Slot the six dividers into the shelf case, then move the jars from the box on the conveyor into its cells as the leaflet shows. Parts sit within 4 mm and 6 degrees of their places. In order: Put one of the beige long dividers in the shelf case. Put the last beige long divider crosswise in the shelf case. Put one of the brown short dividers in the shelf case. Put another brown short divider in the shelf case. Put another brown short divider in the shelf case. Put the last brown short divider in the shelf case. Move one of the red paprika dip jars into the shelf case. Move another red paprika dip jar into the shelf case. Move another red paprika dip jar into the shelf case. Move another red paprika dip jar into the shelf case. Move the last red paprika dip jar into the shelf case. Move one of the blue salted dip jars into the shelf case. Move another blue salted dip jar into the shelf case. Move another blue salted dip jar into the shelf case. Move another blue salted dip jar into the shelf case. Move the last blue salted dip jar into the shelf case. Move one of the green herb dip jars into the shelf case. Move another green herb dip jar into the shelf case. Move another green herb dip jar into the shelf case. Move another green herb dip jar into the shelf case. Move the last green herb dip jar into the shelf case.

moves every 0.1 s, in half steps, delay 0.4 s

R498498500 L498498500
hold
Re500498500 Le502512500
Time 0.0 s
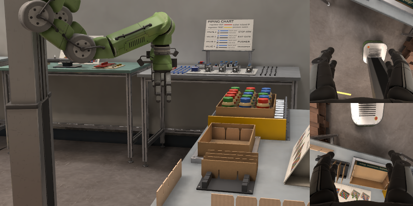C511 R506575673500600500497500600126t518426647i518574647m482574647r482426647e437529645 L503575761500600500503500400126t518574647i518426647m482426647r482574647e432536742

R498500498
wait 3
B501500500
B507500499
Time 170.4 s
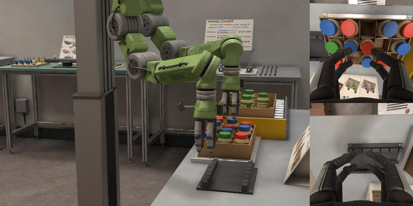C511 R539604606500600500526500597024t519480646i518520646m482520646r482480647e489547665 L572596692499600499527501596045t518530646i518470647m482470647r482530647e520541747

L539484607
L539484607
L537486606502498498500
L537486604
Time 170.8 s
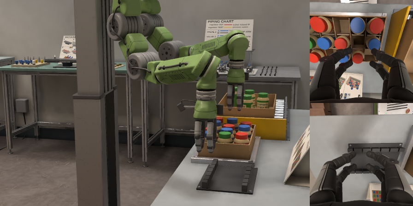C511 R539604606500600500526500597024t519480646i518520646m482520646r482480647e489547665 L580592715499600499527501596044t518530646i518470647m482470647r482530647e519543758

L539484607
L537484606
L537484606
L537484602
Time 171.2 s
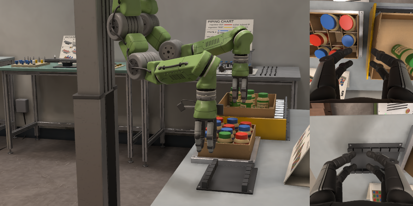C511 R539604606500600500526500597024t519480646i518520646m482520646r482480647e489547665 L589589737500600499526501596044t518530646i518470647m482470647r482530647e518542765

L531492590
L525498572
L513506544
L504510518
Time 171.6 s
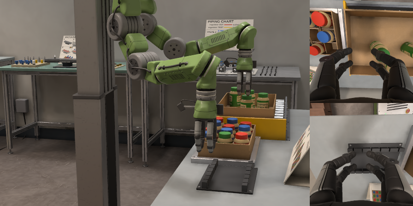C511 R539604606500600500526500597024t519480646i518520646m482520646r482480647e489547665 L597586760500600499526501596044t518530646i518470647m482470647r482530647e522540771

L500508506
hold
hold
hold
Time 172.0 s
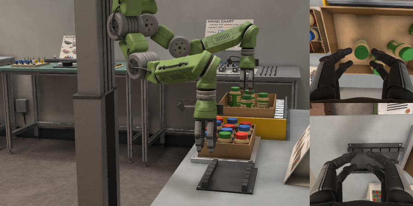C511 R539604606500600499526501597024t519480646i518520646m482520646r482480647e489547665 L602586773500600500526500596045t518530646i518470647m482470647r482530647e526538774

L498514498t500496501i500505500m500505500r500494500
L500530498500502500500
L500534498t500496500i500505500m500505500
L498528500t500494500i500505500m500505500r500494500
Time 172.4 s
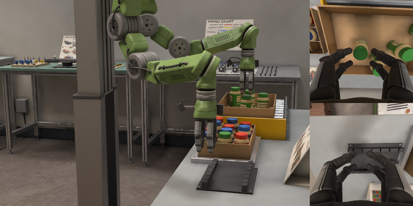C511 R539604606500600499526500597024t519480646i518520646m482520646r482480647e489547665 L602587773500600500526500596045t518530646i518470647m482470647r482530647e526539774

L496516500i500505500m500505500r500494500
L498504500t500495500i500505500m500505500r500494500
Lt500495500i500501500m500505500r500498500
L498500502t500495499i500507498m500507498r500492498
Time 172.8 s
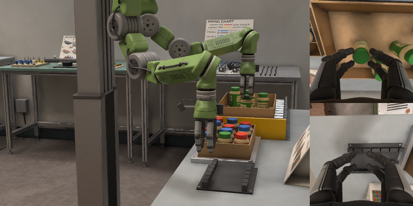C511 R539604606500600499526501597024t519480646i518520646m482520646r482480647e489547665 L602593772499600500527500596035t518526647i518475647m482475647r482525647e526540774

Lt500486494i500521492m500520492r500478491
Lt500478489i500533484m500532484r500467483
Lt500476488i500536481m500534482r500465481
L498500500i500535482m500533483r500467482
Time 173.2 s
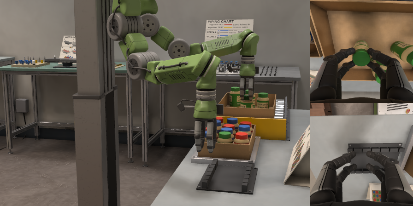C511 R539604606500600499526500597024t519480646i518520646m482520646r482480647e489547665 L602594772500600500527500596028t518521647i518477647m482479647r482521647e526541774

Lt499478490r500467483
hold
hold
L498478502
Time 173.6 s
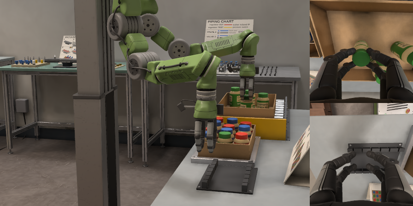C511 R539604606500600499526501597024t519480646i518520646m482520646r482480647e489547665 L602595772500600500527500596023t519519646i518479646m482481646r482518646e526541774

L498454498
L494434484e504472496
L488424464e502466490
L483436436
L479460412
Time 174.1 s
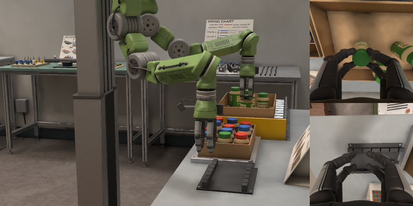C511 R539604606500600499526501597024t519480646i518520646m482520646r482480647e489547665 L602593772500600500527500596023t520519646i518480646m482482646r482518646e526541774

L477476400
L477484398498500500500
L477494398
L475500398
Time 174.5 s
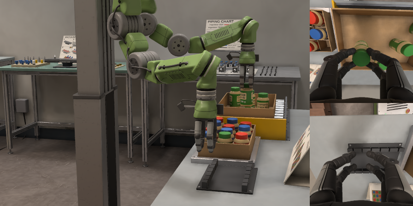C511 R539604606500600499526501597024t519480646i518520646m482520646r482480647e489546665 L600579765500600500527500596023t520519646i518480646m482482645r482518646e525535772

L475502400
L475504400
L475506400
L475506400
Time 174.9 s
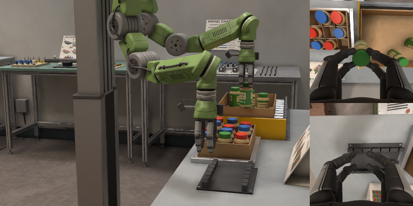C511 R539604606500600499526501597024t519480646i518520646m482520646r482480647e489546665 L596576745500600501527499596023t520519646i518480646m482482646r482518646e525535765

L475506400
L475506400
L475504400
L475506400i501535482m501532484r501468483
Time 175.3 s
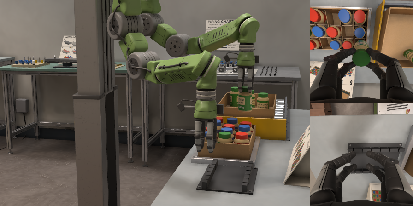C511 R539604606500600499526501597024t519480646i518520646m482520646r482480647e489546665 L590578719500600501527499596023t520519646i518480646m482482645r482518646e526536757

L477510402
L479518412t498478490i501535482m501532484r501468483
L485534440i501535482m501531484r501468483
L490544470i501535482m501531484r501468483
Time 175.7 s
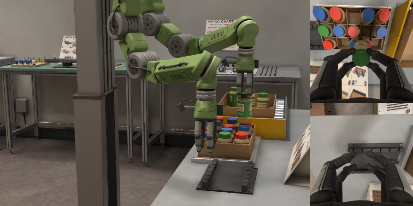C511 R539604606500600499526501597024t519480646i518520646m482520646r482480647e489546665 L585580697500600501527499596023t520519646i518480646m482482645r482518646e529535746

L496536490i501535483m501532484r501468484
L498520502i501535483m501532484r501468484
L500508506i501535482m501532484r501468484
Li502535482m502532484r502468483
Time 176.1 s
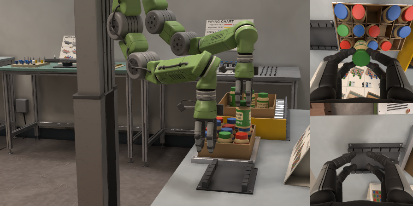C511 R539604605500600499526500597024t519480646i518520646m482520646r482480647e489546666 L581585678500600501527499596023t519519646i518480646m482482646r482518646e531532735

Li502535483m502532484r502468484
Li502535483m502532484r502468484
Li502535482m502532484r502468484
L498496502i502535482m502532484r502468484
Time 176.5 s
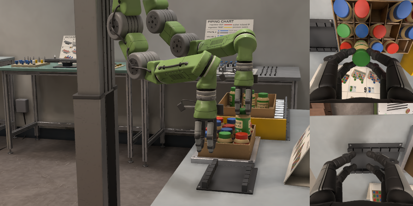C511 R539604606500600499526501597024t519480646i518520646m482520646r482480647e489546666 L581591676500600500527500596023t519519646i518480646m482482646r482518646e530534735

Li502535482m502532484r502468484
L498494504i502535482m502532484r502468484
Li502535482m502532484r502468484
Li502535482m502532484r502468484
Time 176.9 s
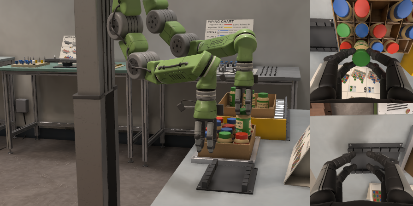C511 R539604606500600500526500597024t519480646i518520646m482520646r482480647e489546665 L581591676500600500527500596023t519519646i518480646m482482646r482518646e530534735

Li502535482m502532484r502468484
Li502535482m502532484r502468484
L498502502i502535482m502532484r502468484
L498514502i502535482m502532484r502468484
L498522504i502535482m502532484r502468484
L498524504i502535482m502532484r502468484
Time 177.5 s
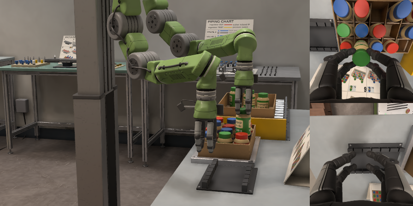C511 R539604606500600500526500597024t519480646i518520646m482520646r482480647e489546666 L581590677500600500527500596023t519519646i518480646m482482646r482518646e530534735

L498526502i502535482m502532484r502468484
L498526502i502535482m502532484r502468484
L498534502i502535482m502532484r502468484
L498544502i502535482m502532484r502468484
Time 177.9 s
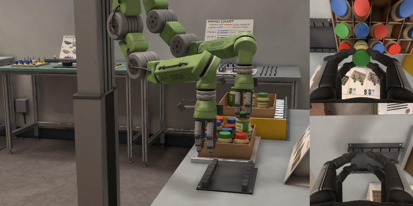C511 R539604606500600499526500597024t519480646i518520646m482520646r482480647e489546665 L581594677500600500527500596023t519519646i518480646m482482646r482518646e530534735

L498548502i502535482m502532484r502468484
L498542502i502535482m502532484r502468484
L498528504i502535482m502532484r502468484
Li502535482m502532484r502468484
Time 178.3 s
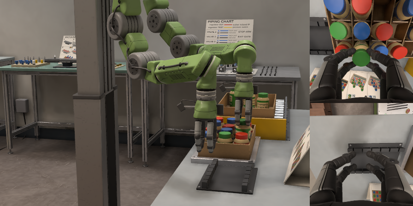C511 R539604606500600499526500597024t519480646i518520646m482520646r482480647e489546666 L581602677500600500527500596023t519519646i518480646m482482646r482518646e530535735

Li502535482m502532484r502468484
Li502535482m503532484r503468484
Li503535482m503532484r503468484
L498498502i503535482m503532484r503468484
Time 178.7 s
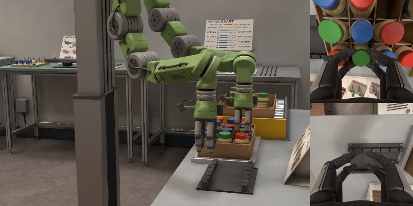C511 R539604606500600499526500597024t519480646i518520646m482520646r482480647e489546666 L581610677500600500527500596023t519519646i518480646m482482646r482518646e531536735

Li503535482m503532484r503468484
L498500502i503535482m503532484r503468484
Li503535482m503532484r503468484
Li503535482m503532484r503468484
Li503535482m503532484r503468484
Li503535482m503532484r503468484
L498502502t499483493i502528488m502525489r502475489
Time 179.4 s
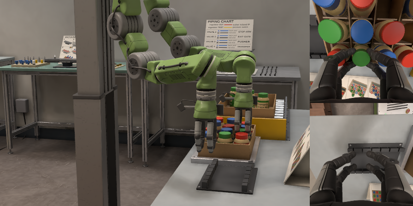C511 R539604606500600499526500597024t519480646i518520646m482520646r482480647e489546665 L581610677500600500527500596023t519519646i518480646m482482646r482518646e531536735

Lt499494498i501510497m501509497r501491497
L498504504t500501500i500499500m500499500r500501500
Lt500501500i500499500m500499500r500501500
Lt500501500i500499500m500499500r500501500
Lt500502500i500498500m500498500r500502500
L498500504t499505500i500495500m500494500r500507500
L498480504t499509500i500491500m500490500r500510500
L500456510i500491500m500489500
L512442534t500504500i500496500m500494500r500504500
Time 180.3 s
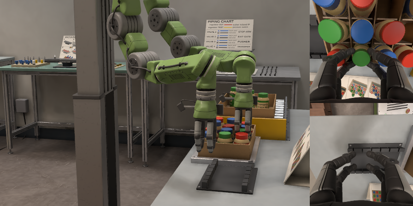C511 R539604606500600499526500597024t519480646i518520646m482520646r482480647e489546665 L581610676500600500527500596028t520521646i518477646m482479646r482520646e531536735

L521444562m500499500
L531460586i500502500
L537476602
L539484609
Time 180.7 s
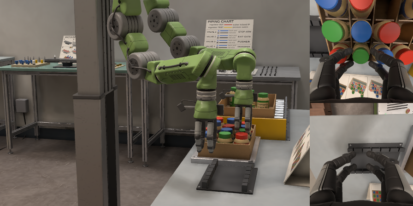C511 R539604606500600500526500597024t519480646i518520646m482520646r482480647e489546665 L581608677500600500527500596041t519528646i518471646m482472646r482528646e530536736

L539484607
L541484607
L541484607
L539484607
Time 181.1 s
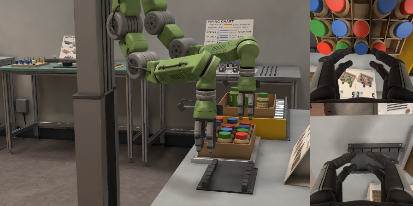C511 R539604606500600500526500597024t519480646i518520646m482520646r482480647e489546665 L587597694501600499527501596045t519530646i518470646m482469646r482530646e529540746

L539484607
L539484609
L539484609
L539484607502498500500
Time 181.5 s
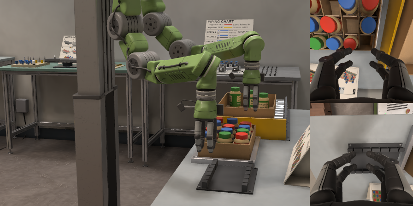C511 R539604606500600500526500597024t519480646i518520646m482520646r482480647e489546665 L596594717500600499527501596044t519530646i518470646m482469646r482530646e530541756

L539484605e526478530
L539484605
L539484605
L539482605
